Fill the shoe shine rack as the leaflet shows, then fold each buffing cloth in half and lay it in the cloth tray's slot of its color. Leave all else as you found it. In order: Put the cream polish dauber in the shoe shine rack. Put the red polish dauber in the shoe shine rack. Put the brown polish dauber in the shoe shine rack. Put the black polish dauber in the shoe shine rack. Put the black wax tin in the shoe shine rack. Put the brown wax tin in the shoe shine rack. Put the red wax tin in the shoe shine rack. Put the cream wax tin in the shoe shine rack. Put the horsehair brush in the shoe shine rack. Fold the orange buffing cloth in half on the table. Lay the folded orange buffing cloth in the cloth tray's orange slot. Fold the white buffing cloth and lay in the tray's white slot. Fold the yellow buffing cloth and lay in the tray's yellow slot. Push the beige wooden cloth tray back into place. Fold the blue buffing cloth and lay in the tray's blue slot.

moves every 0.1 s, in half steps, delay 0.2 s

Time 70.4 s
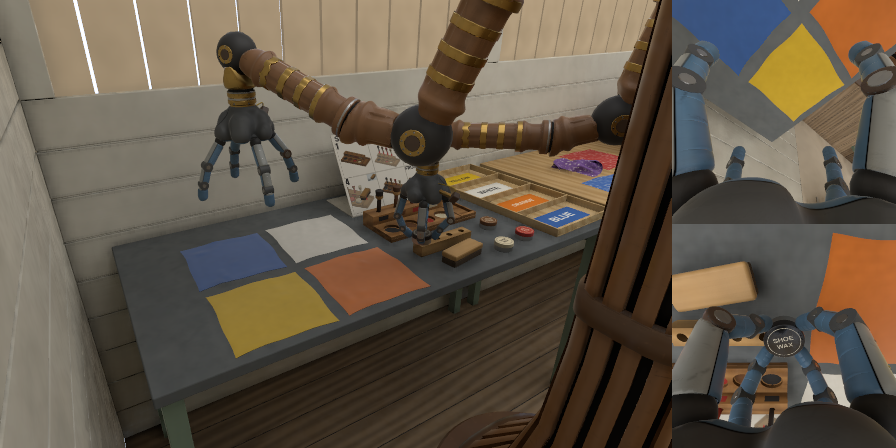C525 R558639533500600500403500525049t500466678i535500678m500535678r466500678e655553497 L450587488500600500585500552195t500610679i610500679m500390679r390500679e539549444

R484496566
R484496566
R484498566i485501494m499488495
R482500567
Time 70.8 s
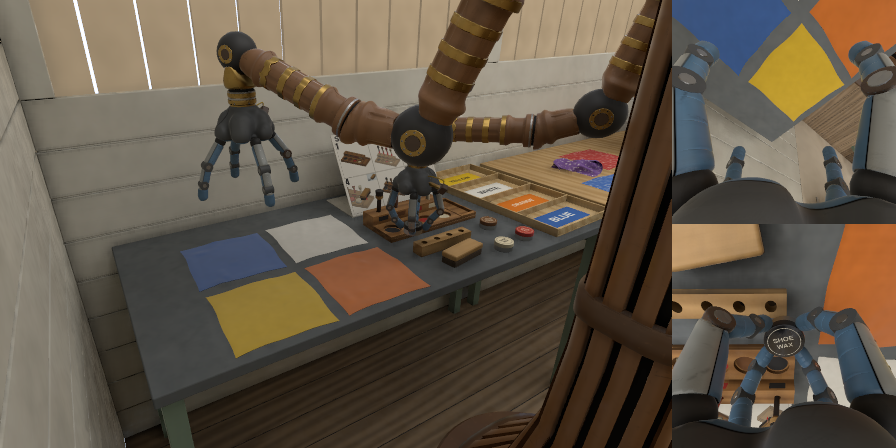C525 R553639550500600500403500525049t500466678i535500678m500535678r466500678e648551504 L450587488500600500585500552195t500610679i610500679m500390679r390500679e539549444

R479502565
R477504561
R474510560
R472516557
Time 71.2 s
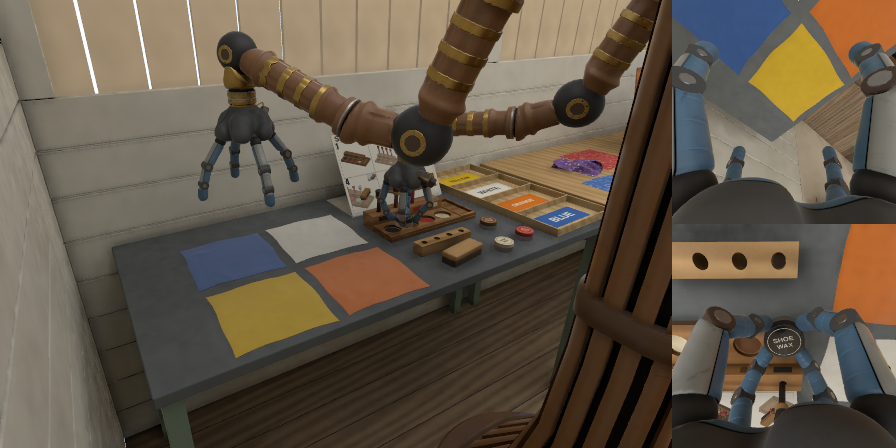C525 R548641564500600500403500525049t500466678i535500678m500535678r466500678e639546514 L450587488500600500585500552195t500610679i610500679m500390679r390500679e539549444

R479520539
R488522523
R496520509
R500512500
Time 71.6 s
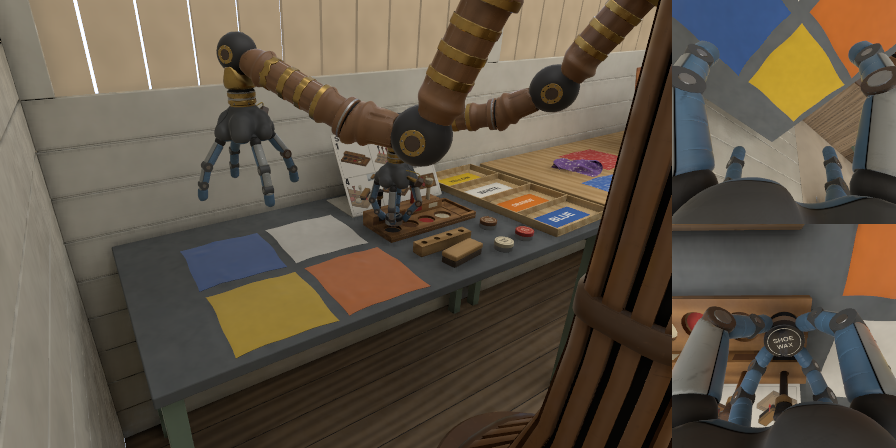C525 R544645572500600500403500525049t500466678i535500678m500535678r466500678e629539522 L450587488500600500585500552195t500610679i610500679m500390679r390500679e539549444

hold
R502498499
hold
hold
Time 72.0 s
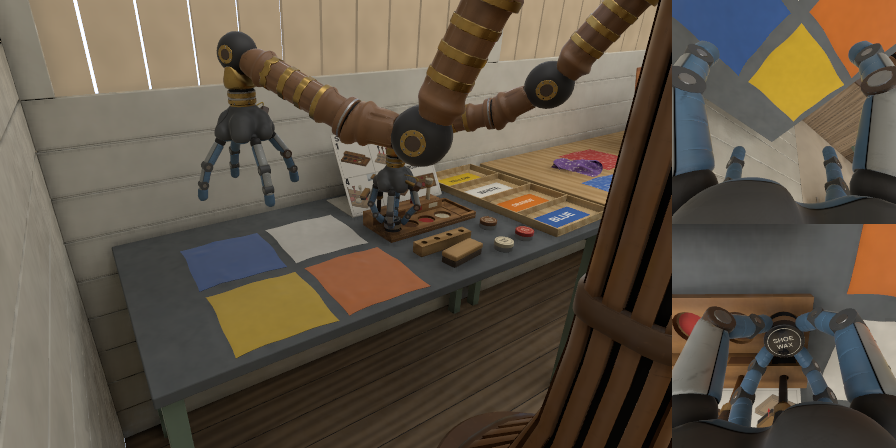C525 R543647572500600500403500525049t500466678i535500678m500535678r466500678e627538522 L450587488500600500585500552195t500610679i610500679m500390679r390500679e539549444

Rm500488495r515501494
hold
R503498498
R503500498
R504502500
R503504501
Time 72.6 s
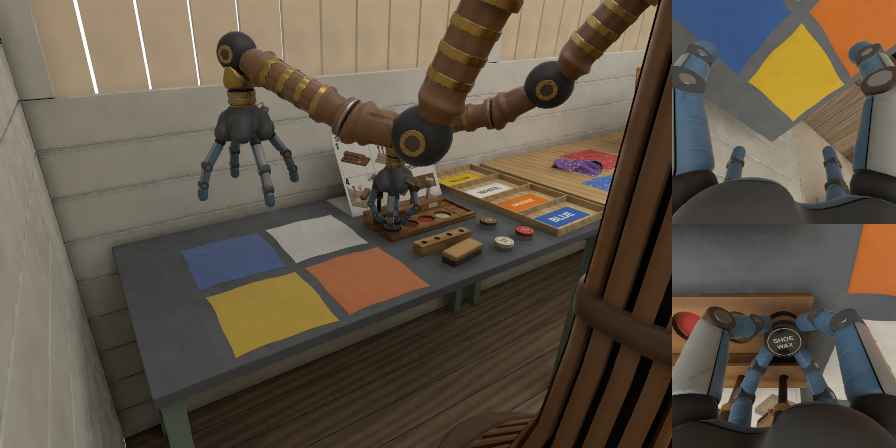C525 R543648572500600500403500525049t500466678i535500678m500535678r466500678e627538522 L450587488500600500585500552195t500610679i610500679m500390679r390500679e539549444

R503506501
R504508500
R504508500
R504508500
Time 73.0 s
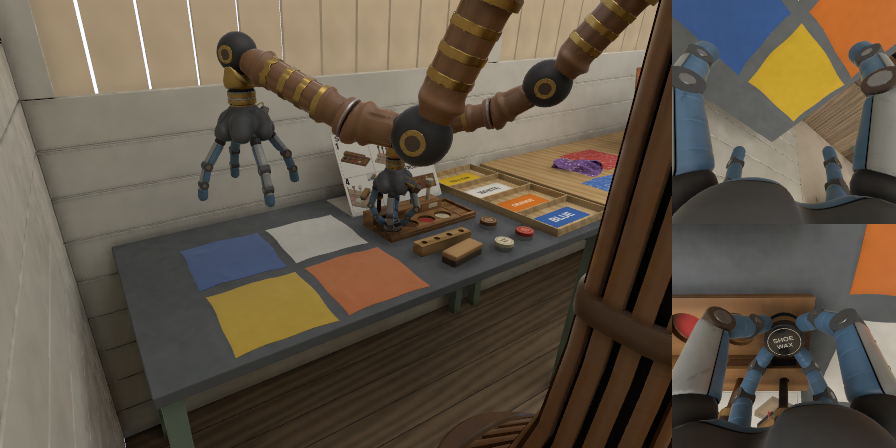C525 R543649572500600500403500525049t500466678i535500678m500535678r466500678e626537523 L450587488500600500585500552195t500610679i610500679m500390679r390500679e539549444

R503510498
R502494499
Ri484502493r515501494
hold
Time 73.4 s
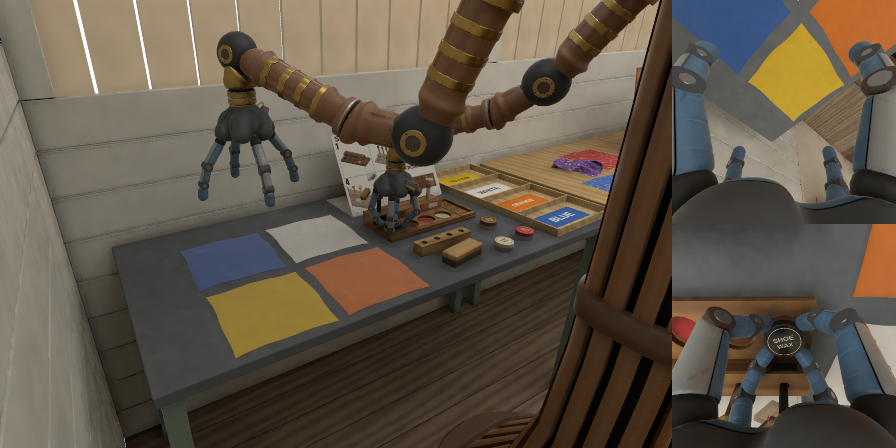C525 R543650572499600501403499525049t500466678i535500679m501535678r466500678e626537523 L450587488500600500585500552195t500610679i610500679m500390679r390500679e539549444

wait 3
R504498500
hold
hold
R504498500
R506500499
R505502497
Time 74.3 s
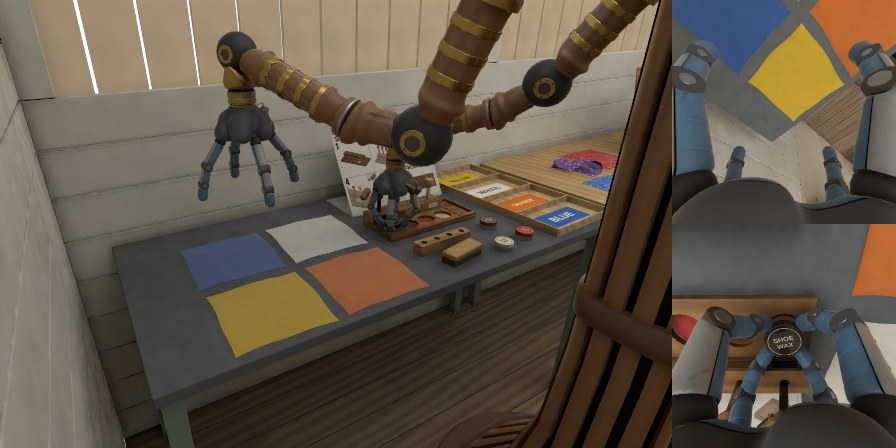C525 R544650572500600500403500525049t500466678i535500679m501535678r466500678e626537523 L450587488500600500585500552195t500610679i610500679m500390679r390500679e539549444

R503504498
R502504499
R502502499
R504504500
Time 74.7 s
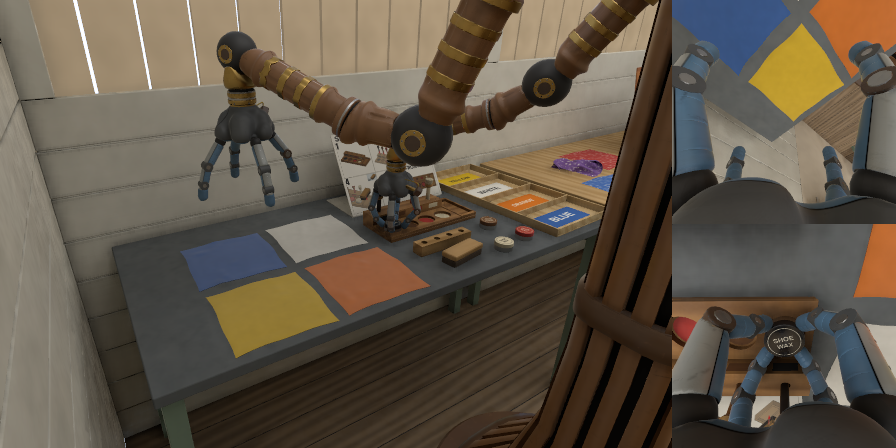C525 R544651572500600500403500525049t500466678i535500678m501535678r466500678e626537523 L450587488500600500585500552195t500610679i610500679m500390679r390500679e539549444

R503506501
R502498499
hold
R503498501
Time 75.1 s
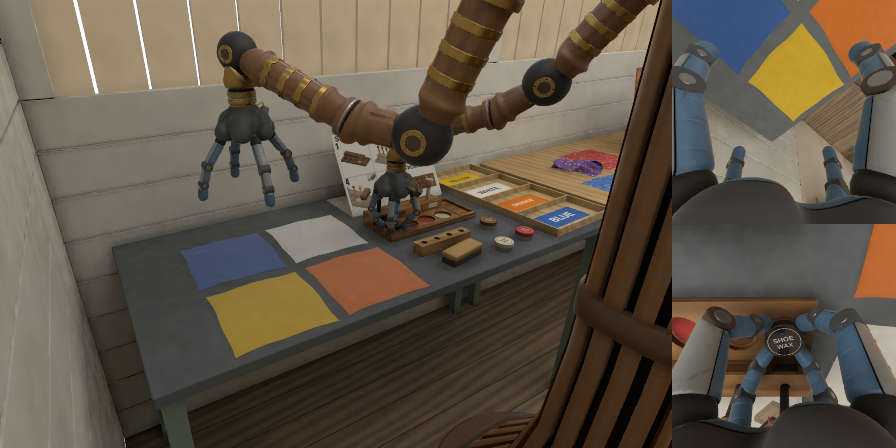C525 R544651572500600501403499525049t500466678i535500678m500535678r466500679e626537523 L450587488500600500585500552195t500610679i610500679m500390679r390500679e539549444

hold
hold
Rt500507497i484503493m498488495
Rt500496499i503500499m499493497r509500496
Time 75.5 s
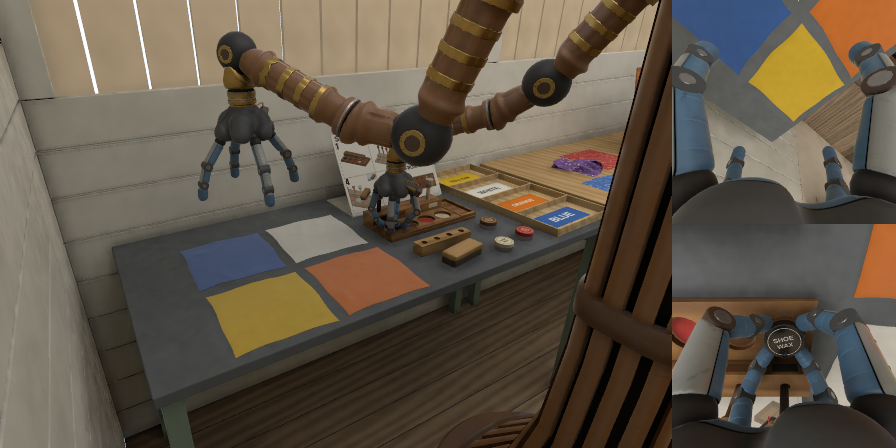C525 R544651572500600500403500524049t500466678i535500678m501535678r466500679e626537523 L450587488500600500585500552195t500610679i610500679m500390679r390500679e539549444

hold
Rt500496499
Rt500495499i503501499m498494498r508502497
Rt500494500i503501499
R505498497t500497501i503501500
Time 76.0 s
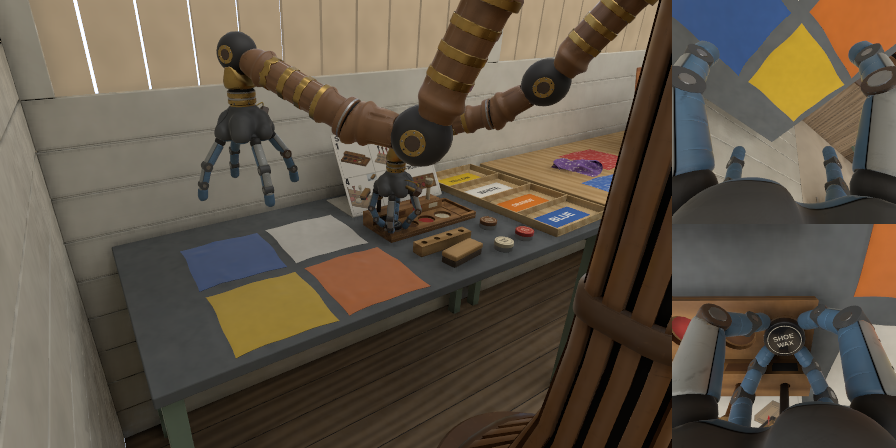C525 R544651572500600500403500525052t500461677i539499678m502533677r468499677e626537523 L450587488500600500585500552195t500610679i610500679m500390679r390500679e539549444

hold
hold
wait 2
R505496497
R503490498
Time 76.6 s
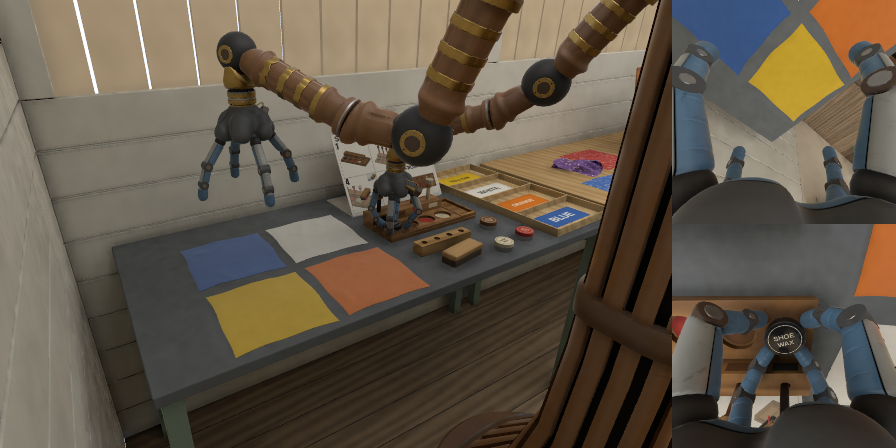C525 R544651572500600501403500525056t500457678i542501678m502533677r468499677e626537523 L450587488500600500585500552195t500610679i610500679m500390679r390500679e539549444

R503484498
R503480498
R504478495t500501500i503499501
R506474494
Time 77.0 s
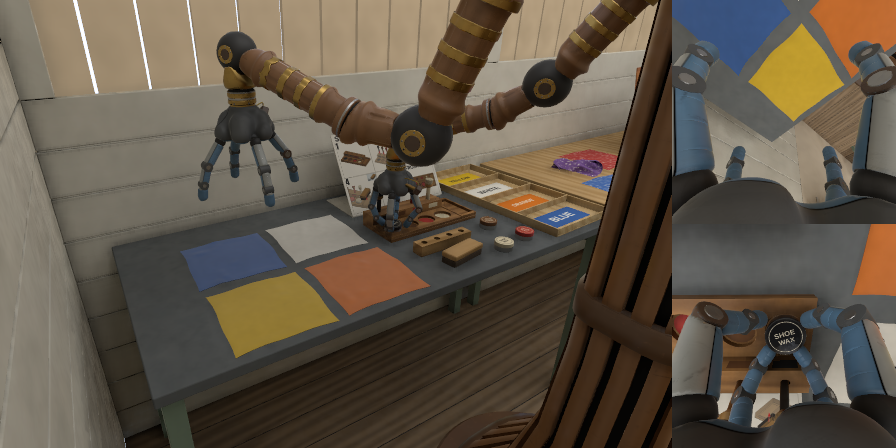C525 R544649572500600500403500525055t500457678i542501678m501532677r471500677e628538522 L450587488500600500585500552195t500610679i610500679m500390679r390500679e539549444

R510476492m501498500r501500500
R511478491m500499499r501500499
R510482492
R501504502t500499501
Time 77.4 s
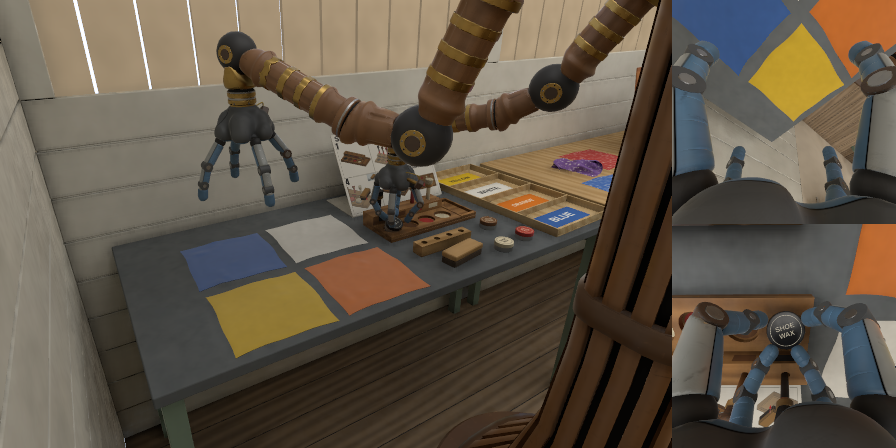C525 R545644571500600501403500525051t500458678i545500679m500528676r474501675e631541520 L450587488500600500585500552195t500610679i610500679m500390679r390500679e539549444

Rt500498501
Rt500498501
hold
hold
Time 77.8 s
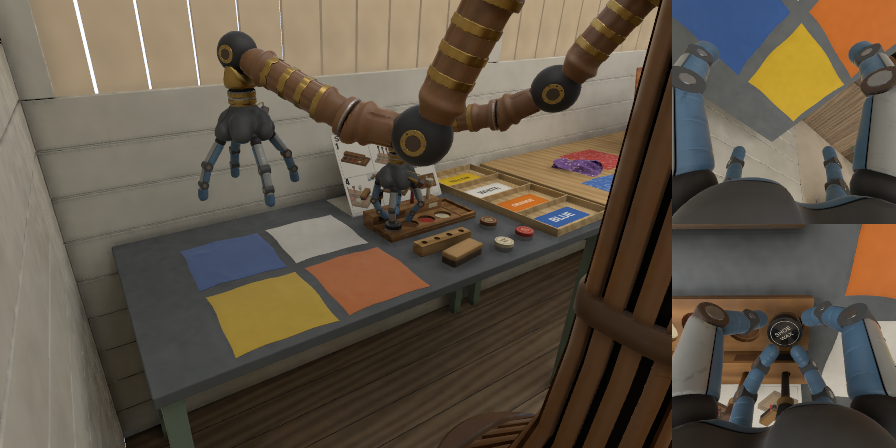C525 R545644571500600500403500525051t500457678i545500679m500528675r475501674e630540521 L450587488500600500585500552195t500610679i610500679m500390679r390500679e539549444

R510494490t500499500m500517504r480499504
R516492480
R523490464
R529486454
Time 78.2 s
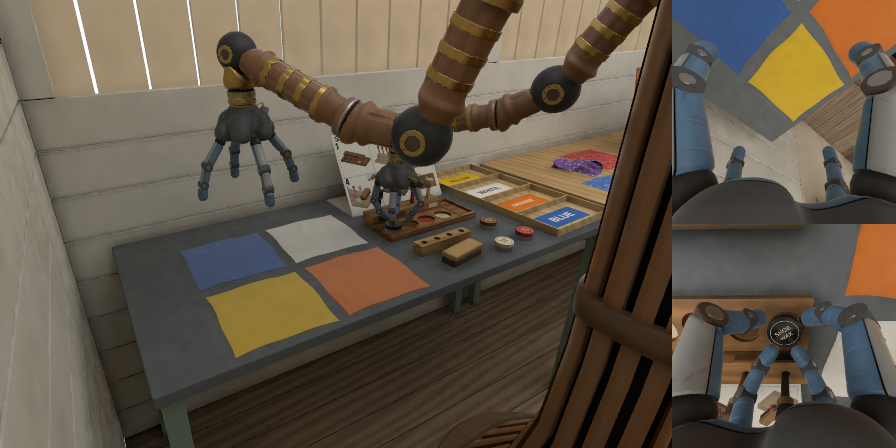C525 R546644570500600500403500525060t500456679i545500679m500535677r466500677e633542519 L450587488500600500585500552195t500610679i610500679m500390679r390500679e539549444

R546484456r498500501
R563486469
R571492492
R575498511
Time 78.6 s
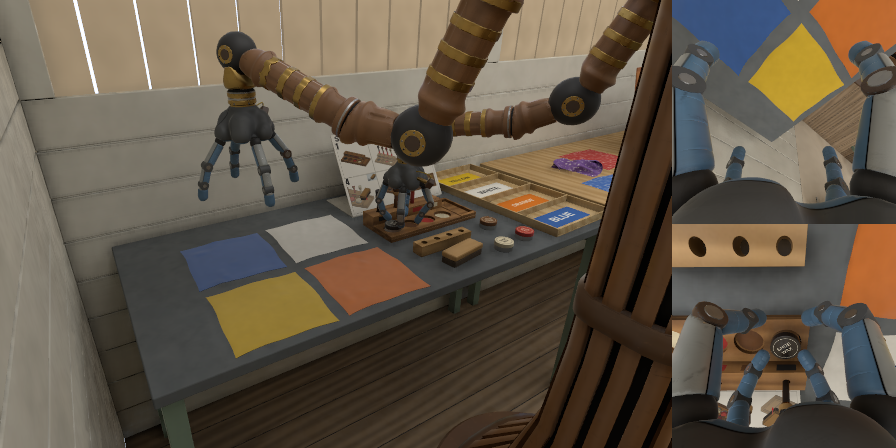C525 R554641561500600501403499525069t500455679i545500679m500544679r455500679e645549509 L450587488500600500585500552195t500610679i610500679m500390679r390500679e539549444

R574500523
R574498525
R573498524
R572500522
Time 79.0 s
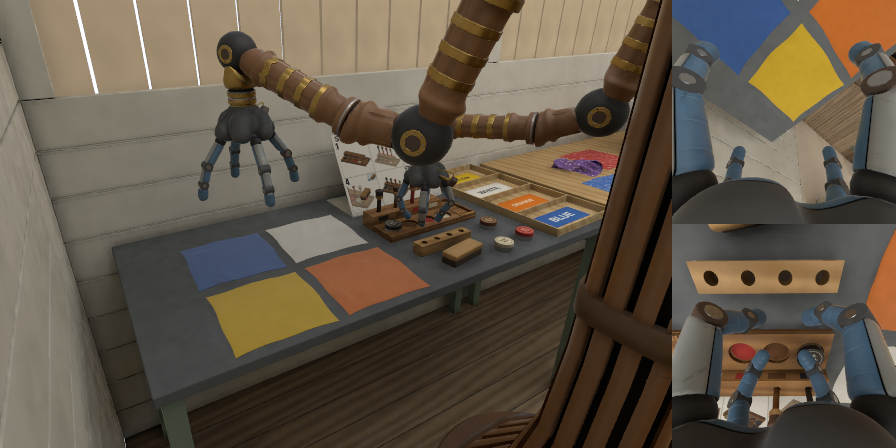C525 R569640564499600500403499525069t500455679i545500679m500544679r455500679e656553504 L450587488500600500585500552195t500610679i610500679m500390679r390500679e539549444

R573500524
R578500525
R578498525
R576498526
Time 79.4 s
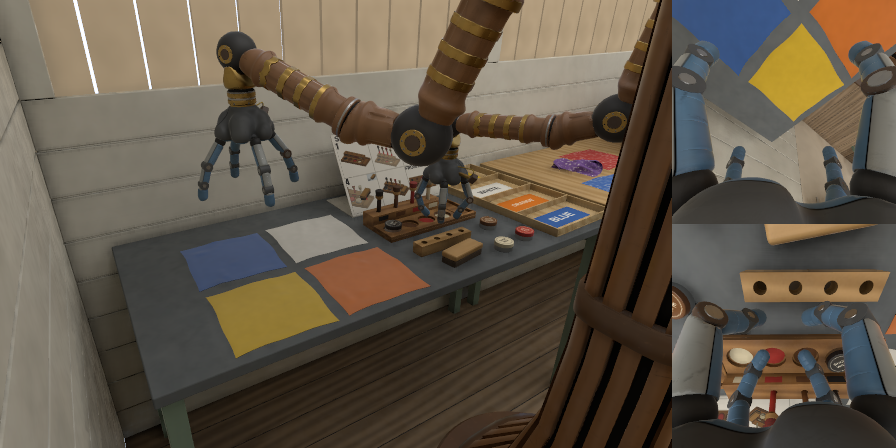C525 R585640569499600500403499525069t500455679i545500679m500544679r455500679e663554499 L450587488500600500585500552195t500610679i610500679m500390679r390500679e539549444

R574498525
R572498526
R573500524
R574500525
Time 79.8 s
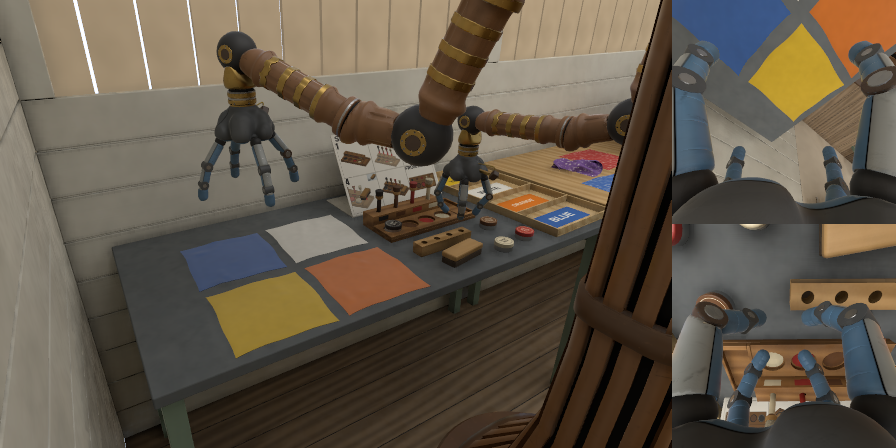C525 R603640576499600500403499525069t500455679i545500679m500544679r455500679e669555495 L450587488500600500585500552195t500610679i610500679m500390679r390500679e539549444

R575502524
R574506525
R560524521
R545544516
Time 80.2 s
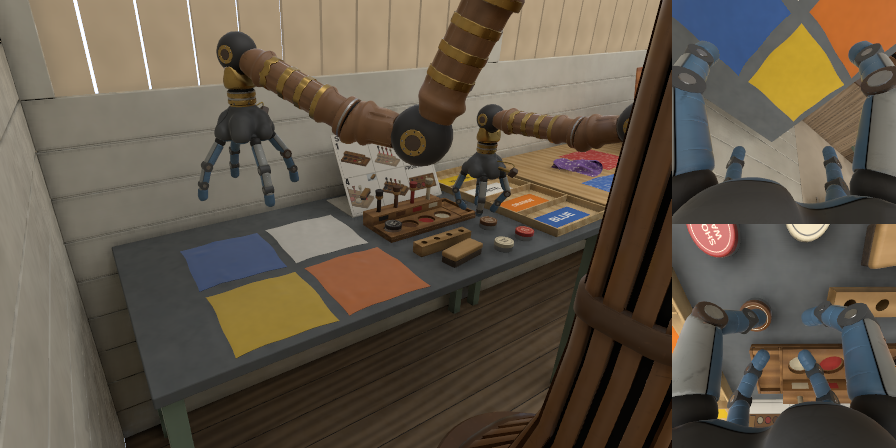C525 R617640581499600500403499525069t500455679i545500679m500544679r455500679e672556492 L450587488500600500585500552195t500610679i610500679m500390679r390500679e539549444

R527550508
R511546503
R502534499
R501520497
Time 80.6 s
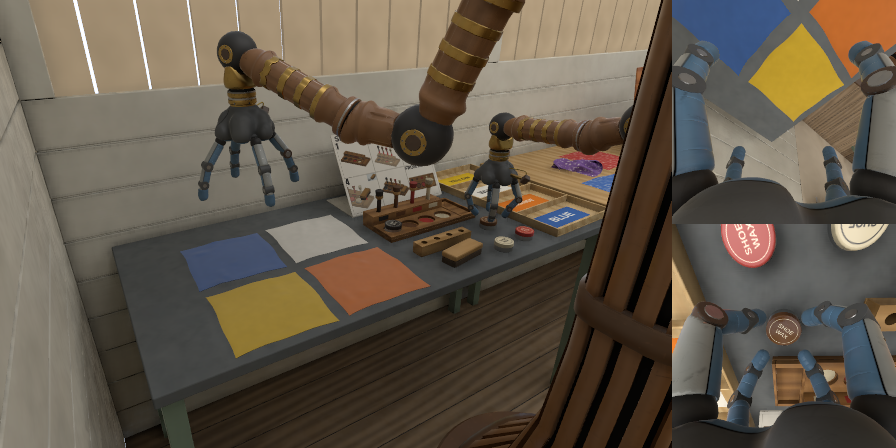C525 R626651584500600500403500525069t500455679i545500679m500544679r455500679e672556494 L450587488500600500585500552195t500610679i610500679m500390679r390500679e539549444

R501508497
hold
hold
Rt500502500i498500500m500497500r503500500
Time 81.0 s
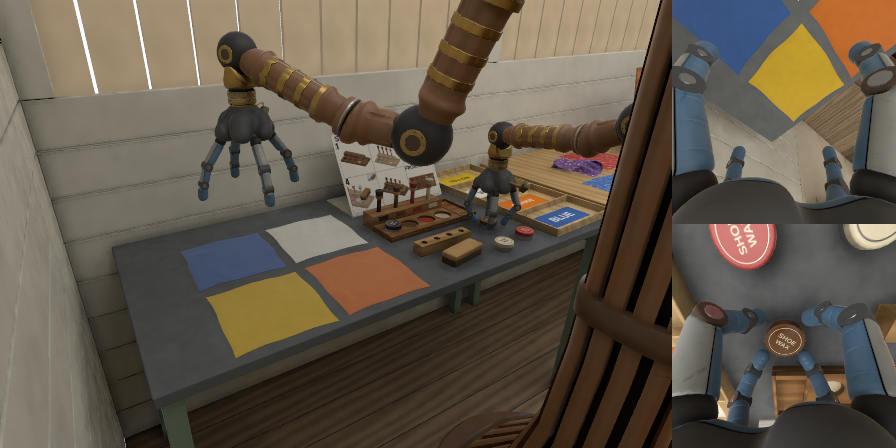C525 R625654584500600500403500525069t500455679i545500679m500544679r455500679e671556494 L450587488500600500585500552195t500610679i610500679m500390679r390500679e539549444

R502500499t500505500i496500500m500495500r505500500
Ri496500500r505500500
Rt500505500i496500500m500495500r506500500
Rt500505500i496500500m500495500r506500500
Rt500505500i496500500m500495500r506500500
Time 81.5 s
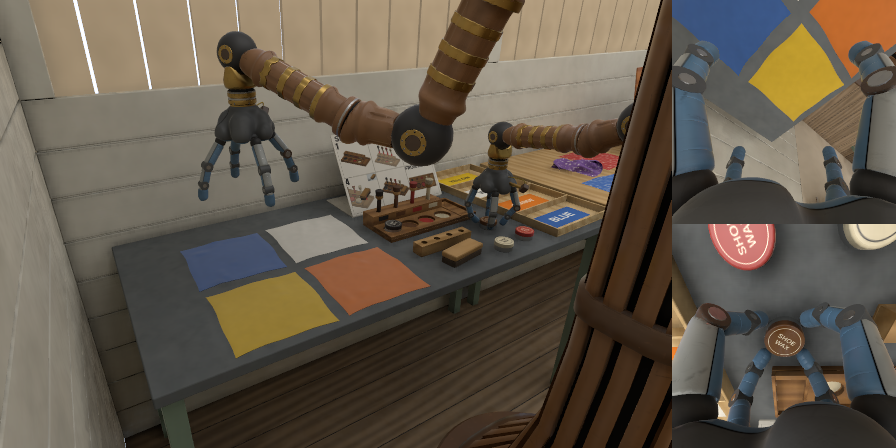C525 R625654584500600500403500525059t500461679i541500679m500540679r461500679e672556494 L450587488500600500585500552195t500610679i610500679m500390679r390500679e539549444

Rt500505500i496500500m500495500r506500500
Rt500505500i496500500m501500500r501500500
Rt500499500i496500500r500500499
Rt500499500i495500500m500501499
